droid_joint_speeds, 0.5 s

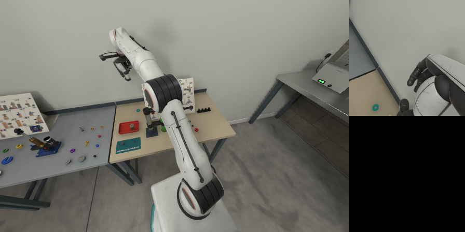R joints -10 37 50 -17 66 -26, 828 153 1096, 0 -6 -100, 96 28 -2, 22, tips 23 35 155, 24 96 157, 9 62 105, -14 57 94, -30 55 84. Torso joints 455. Base. Head -23 48. Camera 16 126 1520, 62 -26 -74, -39 -92 0

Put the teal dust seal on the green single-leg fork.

[-0.11, 0.14, 0.30, -0.34, -0.47, 0.89, 0.86, 0.001, 0.007, 0.000, 0.000, 0.000, 0.000, 0.000, 0.000, 0.000, 0.000, 0.000, 0.000, 0.000, 0.000, 0.000, 0.000, 0.000, 0.000, 0.000, 0.00, 0.00]
